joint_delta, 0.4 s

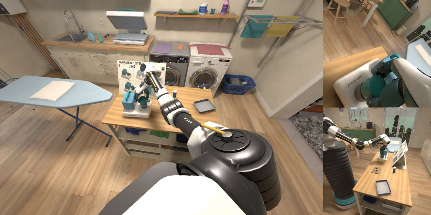R joints 49 17 58 49 -100 -73, 581 -286 137, 0 0 -100, 30 96 0, 43, tips 15 17 125, 24 75 125, 6 75 125, -10 42 56, -22 42 51. Torso joints 457. Base. Head -38 49. Camera 55 -52 696, 52 -40 -76, -61 -79 0

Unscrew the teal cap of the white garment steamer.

R531496444498478430512t500492500i500507500m500507500r500500501l501500500 B500500500
